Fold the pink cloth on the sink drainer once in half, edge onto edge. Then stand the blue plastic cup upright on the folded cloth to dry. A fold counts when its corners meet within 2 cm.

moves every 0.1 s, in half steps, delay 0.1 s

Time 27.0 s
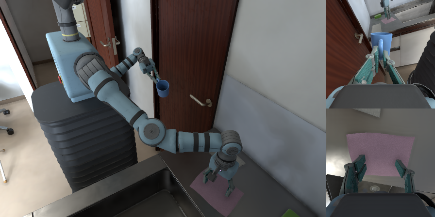C539 R553678355500600499572500431078e494621365 L492654503551534421414526455010e415657519

R503510499
R503510499
R503508499
R501510498500502500500
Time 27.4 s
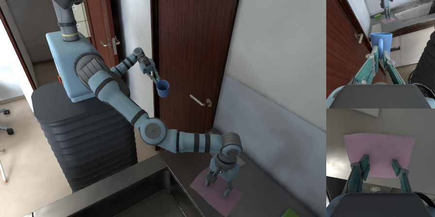C539 R554680355500600500571500430060e495621367 L492654503551534421414526455010e415657519

R501510498
R501510498
R500510500
R500510500
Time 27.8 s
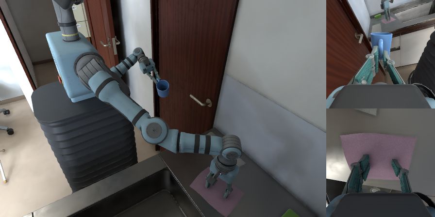C539 R554682355500600500571500430060e496621368 L492654503551534421414526455010e415657519

R500500500
hold
hold
hold
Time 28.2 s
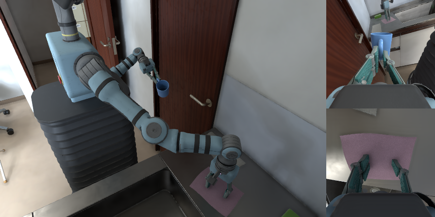C539 R554682355500600500571500430060e496621368 L492654503551534421414526455010e415657519

hold
hold
hold
R500504500
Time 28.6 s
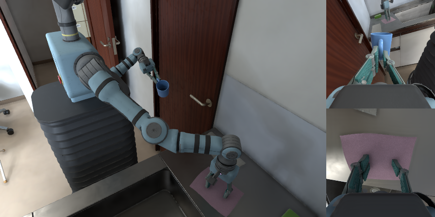C539 R554682355500600500571500430060e496621368 L492654503551534421414526455010e415657519

hold
hold
R500504500500500500490
R500504500500500500490
R498504499500500500490
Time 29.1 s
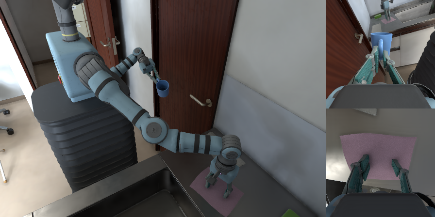C539 R554682355500600500571500429058e496621368 L492654503551534421414526455010e415657519

R498506499500500500490
hold
hold
hold
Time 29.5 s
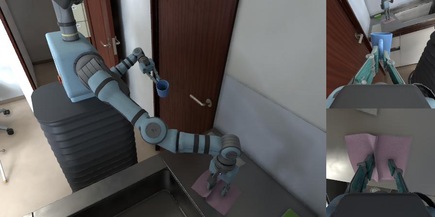C539 R554682355500600500571500429040e495622368 L491654503551534421414526455010e415657519

hold
R501506498500500500490
R501506498500500500490
R502506501500500500494
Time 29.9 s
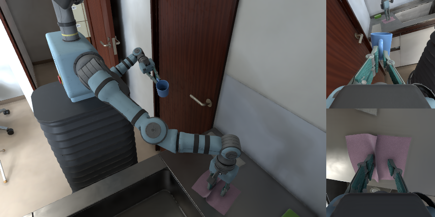C539 R554682355500600500571500429038e495621368 L491654503551534421414526455010e415657519

hold
R500506500
hold
hold
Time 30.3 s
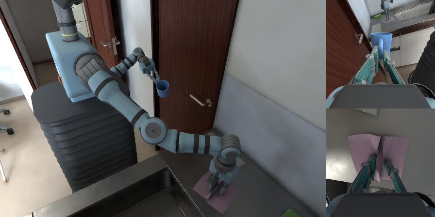C539 R554682355500600500571500429026e495622368 L491654503551534421414526455010e415657519

hold
hold
hold
hold
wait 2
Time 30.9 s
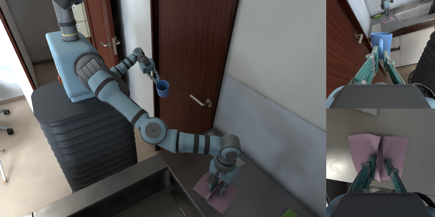C539 R554682355500600500571500429026e495622367 L491654503551534421414526455010e415657519

hold
hold
hold
hold
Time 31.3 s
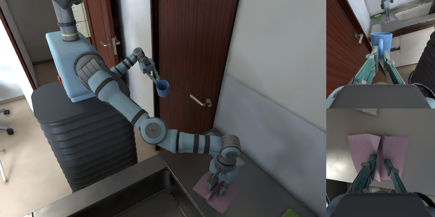C539 R554682355500600500571500429026e495622367 L491654503551534421414526455010e415657519

hold
hold
hold
hold
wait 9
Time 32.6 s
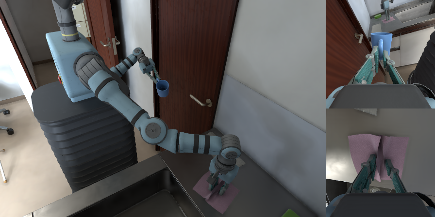C539 R554682355500600500571500429026e495622367 L491654503551534421414526455010e415657519

hold
hold
hold
hold
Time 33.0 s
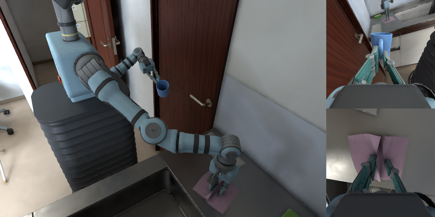C539 R554682355500600500571500429026e495622367 L491654503551534421414526455010e415657519

hold
hold
hold
hold
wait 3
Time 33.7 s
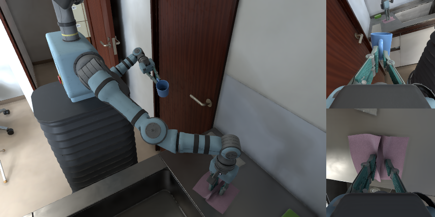C539 R554682355500600500571500429026e495622367 L491654503551534421414526455010e415657519

hold
hold
hold
hold
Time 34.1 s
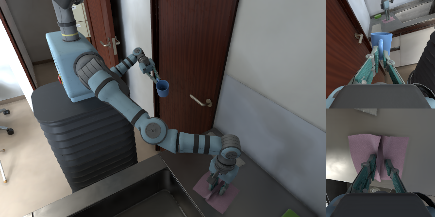C539 R554682355500600500571500429026e495622367 L491654503551534421414526455010e415657519

hold
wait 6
R500502500
R500498500
hold
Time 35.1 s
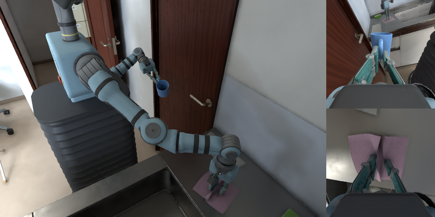C539 R554682355500600500571500429026e495622367 L492654503551534421414526455010e415657519

hold
R500498500
hold
hold
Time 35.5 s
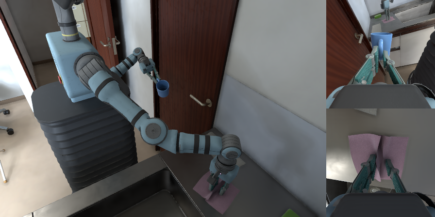C539 R554682355500600500571500429026e495621367 L492654503551534421414526455010e415657519

R500500500500500500490
R500500500500500500490
R500500500500500500490
R500498500500500500492
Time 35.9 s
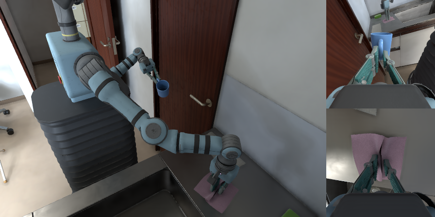C539 R554682355500600500571500429016e495621367 L492654503551534421414526455010e415657519

R500498500500500500493
hold
R499500502500500500495
hold
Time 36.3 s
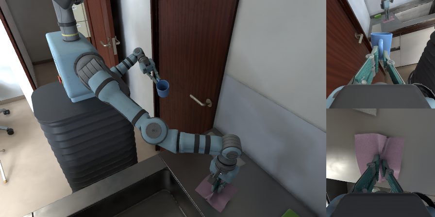C539 R554682355500600500571500429005e495621368 L492654503551534421414526455010e415657519

R500500500
hold
hold
hold
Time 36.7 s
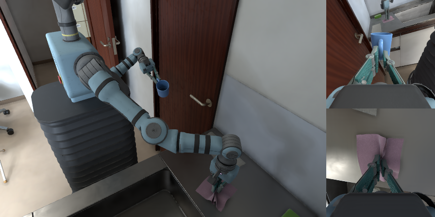C539 R554682355500600500571500429003e495621368 L492654503551534421414526455010e415657519

R500504500
R500506500
R498506499
hold
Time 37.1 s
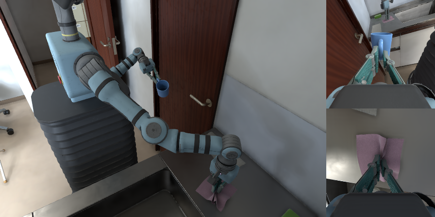C539 R554682355500600500571500430003e496621368 L491654503551534421414526455010e415657519

hold
R500506500500500500540
R500506500500500500540
R500502500500500500540
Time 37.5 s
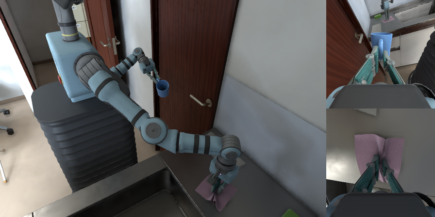C539 R554682355500600500571500430013e495622368 L492654503551534421414526455010e415657519

R499504502502500501540
R500506500502500501532
hold
hold
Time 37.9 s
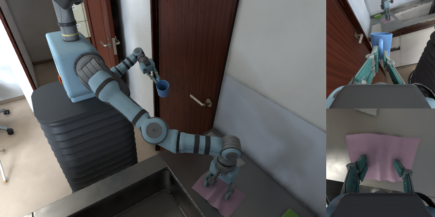C539 R554683355500600501571501430072e496621368 L492654503551534421414526455010e415657519

hold
hold
hold
R500502500
R498504499
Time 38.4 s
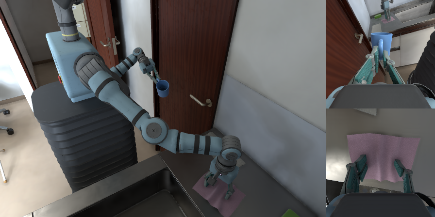C539 R554683355500600500571500430072e496621368 L492654503551534421414526455010e415657519

hold
hold
R500504500
hold
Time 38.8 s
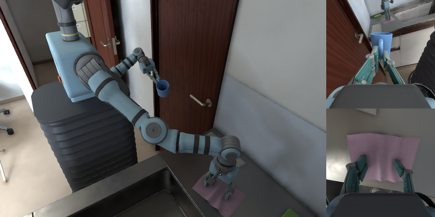C539 R554683355500600500571500430072e496622368 L491654503551534421414526455010e415657519

hold
R500494500500500500500
R499488502
R497484501
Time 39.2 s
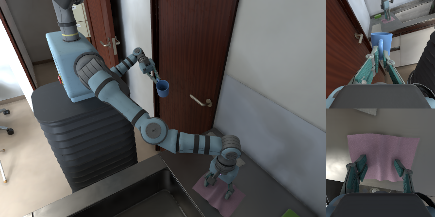C539 R554682355500600500571500430072e495622368 L492654503551534421414526455010e415657519

R497484501
R497488501
hold
R499500502
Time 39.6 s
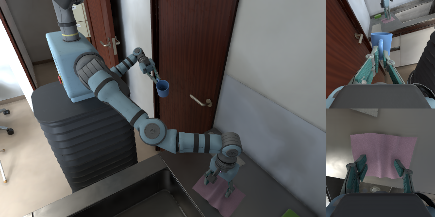C539 R554680355500600500571500430072e494621366 L492654503551534421414526456010e415657519

hold
R500500500500500500466
R500500500
R500502500
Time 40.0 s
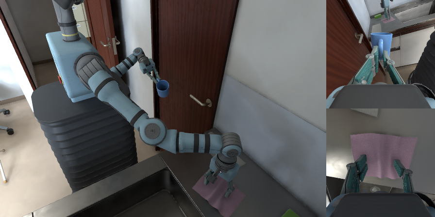C539 R554680355500600500571500430067e494621366 L492654503551534421414526455010e415657519

R500508500
R499512502
R500512500
R500510500
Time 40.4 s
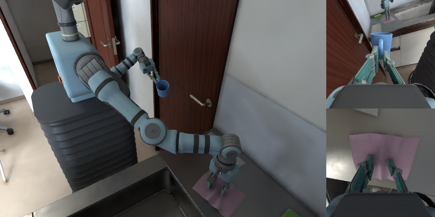C539 R554682355500600500571500430038e495621367 L492654503551534421414526455010e415657519

hold
hold
hold
R500504500500500500490
R500504500500500500490
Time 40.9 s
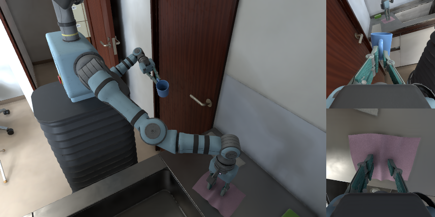C539 R554682355500600500571500430038e495622367 L491654503551534421414526455010e415657519

R498504499500500500490
R501504498500500500490
R501504498499500502490
R500504500499500502494
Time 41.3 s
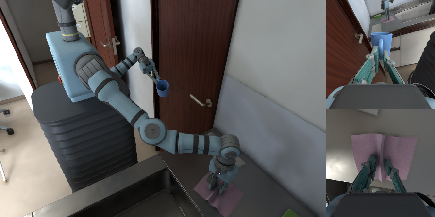C539 R554682355500600500571500430020e495622367 L491654503551534421414526455010e415657519

R500502500500500500500
R500502500
hold
hold
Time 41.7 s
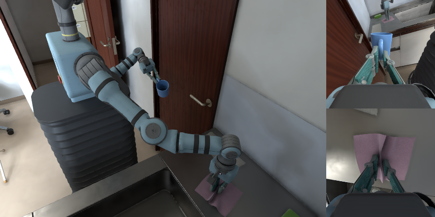C539 R554682355500600500571500430014e495622367 L492654503551534421414526455010e415657519

hold
hold
hold
hold
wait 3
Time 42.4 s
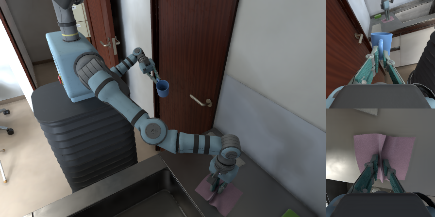C539 R554682355500600500571500430014e495622367 L492654503551534421414526455010e415657519

hold
hold
hold
hold
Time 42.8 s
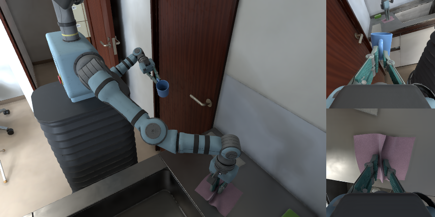C539 R554682355500600500571500430014e495622367 L492654503551534421414526455010e415657519

hold
hold
hold
hold
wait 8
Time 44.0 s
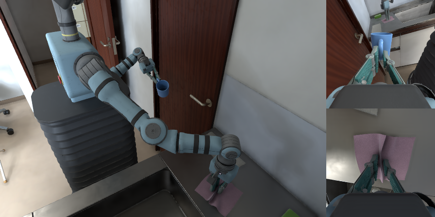C539 R554682355500600500571500430014e495622367 L492654503551534421414526455010e415657519

hold
hold
hold
hold
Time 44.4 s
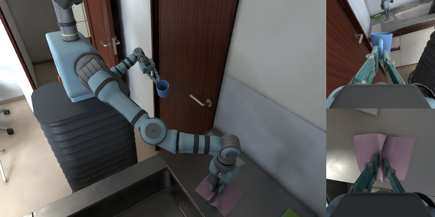C539 R554682355500600500571500430014e495622367 L492654503551534421414526455010e415657519

hold
hold
hold
hold
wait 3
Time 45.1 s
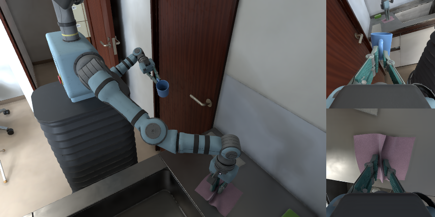C539 R554682355500600500571500430014e495622367 L492654503551534421414526455010e415657519

hold
hold
hold
hold
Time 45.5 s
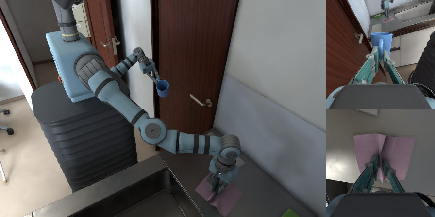C539 R554682355500600500571500430014e495622367 L492654503551534421414526455010e415657519

hold
hold
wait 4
R500498500
R500494500
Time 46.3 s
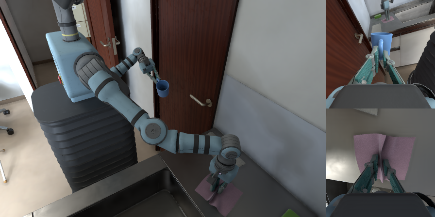C539 R554682355500600500571500430014e495622367 L492654503551534421414526455010e415657519

hold
hold
hold
R498498499500500500486
hold
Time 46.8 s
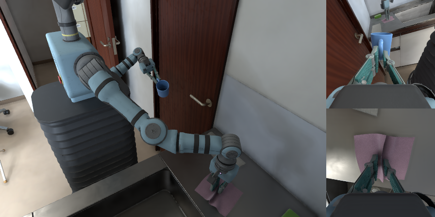C539 R554682355500600500571500430014e495621367 L492654503551534421414526455010e415657519

R500500500
hold
hold
hold
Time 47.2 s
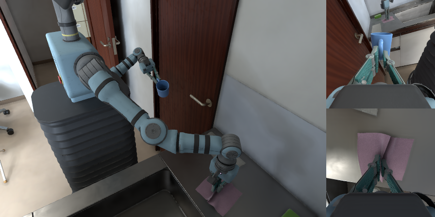C539 R554682355500600500571500430002e495621367 L492654503551534421414526455010e415657519

R499486502
R498470503
R495454507
R493442510
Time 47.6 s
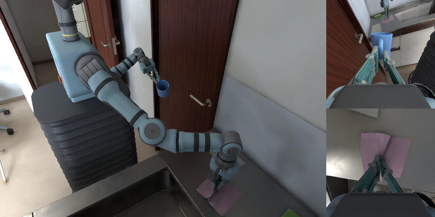C539 R554677356500600499571499430002e494621366 L492654503551534421414526456010e415657519

R492436512
R490442515503504502500
R484452530503510502500
R477464547505516503500
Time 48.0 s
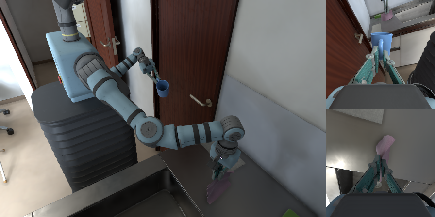C539 R552665359500600499569499428002e493616361 L492654503551534421414526456010e415657519

R469472559505522503500
R467476560507522505500
R473482547507516505500
R483488532507512505500
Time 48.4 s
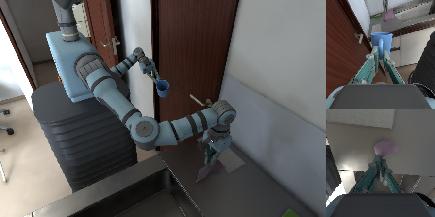C539 R546659370500600500558501419002e489613356 L492654503551534421414526456010e415657519

R489494519505508503500
R493498510
R497498505502502501500
hold
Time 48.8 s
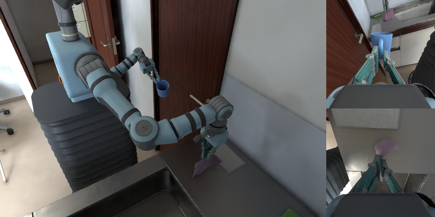C539 R544658374498600503555503416002e489612356 L492654503551534421414526455010e415657519

hold
hold
hold
hold
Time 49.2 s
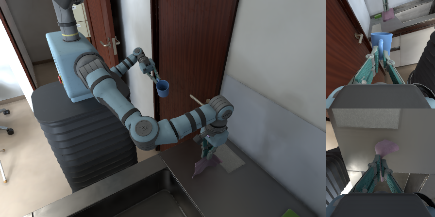C539 R544657374498600503554504416002e489612356 L492654503551534421414526455010e415657519

hold
hold
hold
hold
